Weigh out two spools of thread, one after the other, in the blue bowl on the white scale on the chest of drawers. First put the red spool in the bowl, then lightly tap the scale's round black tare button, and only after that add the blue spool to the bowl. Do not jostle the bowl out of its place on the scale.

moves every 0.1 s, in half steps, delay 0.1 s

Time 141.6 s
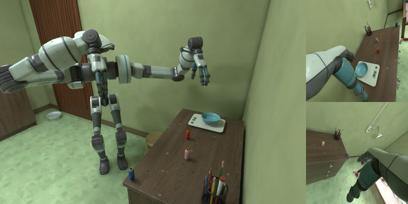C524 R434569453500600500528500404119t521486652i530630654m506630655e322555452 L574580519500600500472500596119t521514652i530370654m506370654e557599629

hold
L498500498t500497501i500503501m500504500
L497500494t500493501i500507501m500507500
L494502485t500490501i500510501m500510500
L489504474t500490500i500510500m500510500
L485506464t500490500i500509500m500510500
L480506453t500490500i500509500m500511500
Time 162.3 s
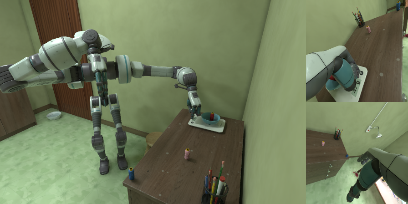C524 R434569453500600500528500404119t521486652i530630654m506630655e322555452 L564633493500600500472500596000t530446600i526441653m508446593e556596631

hold
hold
hold
hold
hold
hold
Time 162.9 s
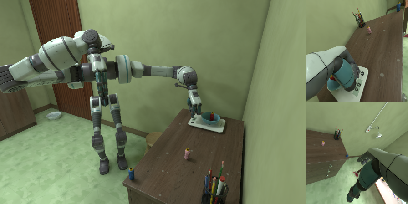C524 R434569453500600500528500404119t521486652i530630654m506630655e322555452 L564633493500600500472500596000t530446600i526441653m508446593e557596631

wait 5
Lt500498505i499489503m500500505
Lt497509535i499466506m499496525
Lt494538552i500446503m498471550
Lt493560542i503450499m498434552
Lt495556516i505470497m499439531
Lt498529500i504480495m500462508
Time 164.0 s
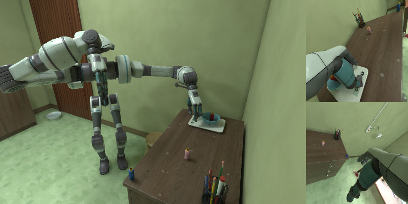C524 R434569453500600500528500404119t521486652i530630654m506630655e322555452 L564633493500600500472500596081t523493655i527384657m506399653e557596631

Lt499513497m500481500
hold
Lt500503499
hold
hold
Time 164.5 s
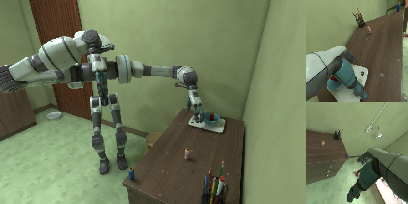C524 R434569453500600500528500404119t521486652i530630654m506630655e322555452 L564633493500600500472500596119t521514652i530374655m506370655e557596631

Le498516498
Le497528494
Le497532494
L500500500e497530495
Le495536491
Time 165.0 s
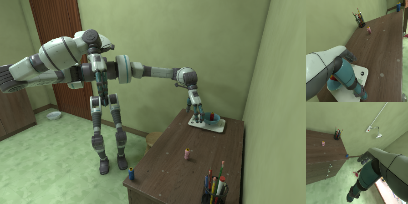C524 R434569453500600500528500404119t521486652i530630654m506630655e322555452 L564633493500600500472500596119t521514652i530374655m506370655e556601630

Le494542487
Le494542487
Le493540489
Le492544485
Le490548484
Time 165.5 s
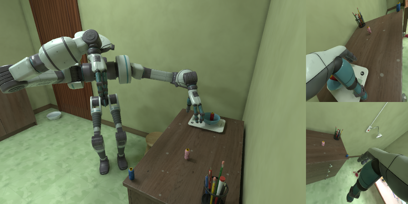C524 R434569453500600500528500404119t521486652i530630654m506630655e322555452 L564633493500600500472500596119t521514652i530374655m506370655e554612627

Le489550480
Le487552476
Le485554474
L498500498t500492502i500501500m500503500e487544476
L498496498t500489502i500504500m500506500e494520483
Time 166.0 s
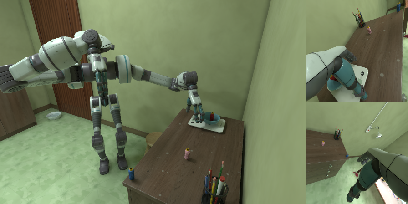C524 R434569453500600500528500404119t521486652i530630654m506630655e322555452 L564633493500600500472500596119t521512652i530376655m506370655e551625622

L497490495t500487501i500506499m500509500
L495484493t500489500i500504498m500510500
L491480489500502500500t500491500i500503498m500511500
L486476484t500491500i500504499m500511500
L483472477500502500500t500490500i500507500m500511500
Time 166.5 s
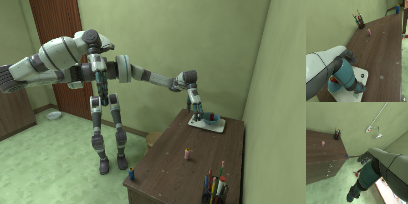C524 R434569453500600500528500404119t521486652i530630654m506630655e322555452 L562629490500600500472500596087t521494654i529385655m506387655e553622619

L478468471500502500500t500491500i500510500m500510500
L477466464500504500500t500498500i500510500m500505500
L470466457t500499500i500505500m500505500
L464468451t500498500i500504500m500504500
L461470444498504500500t500498500i500501500m500501500
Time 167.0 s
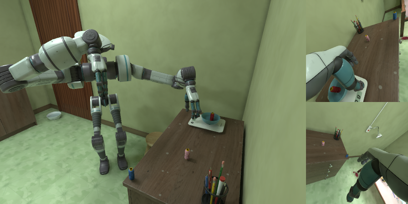C524 R434569453500600500528500404119t521486652i530630654m506630655e322555452 L554620480500600501474499597067t521486654i529398655m506398655e557613610

L458472442t500501500i500501500m500501500
L454476435498506502500t500501500
L449478430t500497500i500503500m500502500
L444478426500506500500t500499500i500501500m500501500e490518400
L442478423t500498500i500501500m500501500e488510399
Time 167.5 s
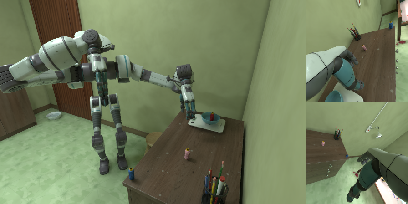C524 R434569453500600500528500404119t521486652i530630654m506630655e322555452 L543615465500600500478500598065t522485654i529400655m506399655e556618587

L442480421500506500500t500500499m499500500
L439484419498506500500
L435484412498506500500
L434486408498506500500
L432488408m501500500
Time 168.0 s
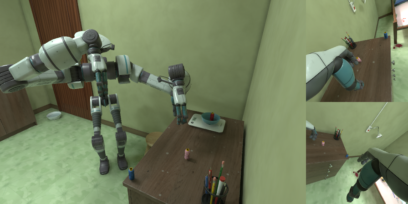C524 R434569453500600500528500404119t521486652i530630654m506630655e322555452 L526610441500600501484499599065t522485653i529400655m505400655e549620560

L431492412498506500500
L429494413498506500500
L429498413498506500500
L427500411498504500500
L429504413498506500500
